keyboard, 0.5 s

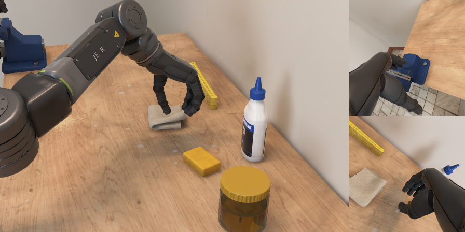R 1 430 805, 1 100 0, 96 0 28, 25, tips 15 27 124, 21 67 126, 4 67 126, -12 67 122, -27 69 109. L -500 324 1135, 0 100 0, -49 0 -87, 96, tips 15 12 123, 21 -106 124, 4 -106 125, -13 -107 122, -28 -104 102. Camera 1397, 0 49 87, 100 1 0

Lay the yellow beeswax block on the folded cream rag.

R> d34 f14 s66 q12 z40 thumb 0 -19 0 index 0 18 0 middle 0 18 0 ring 0 18 0 little 0 17 0 L> f1
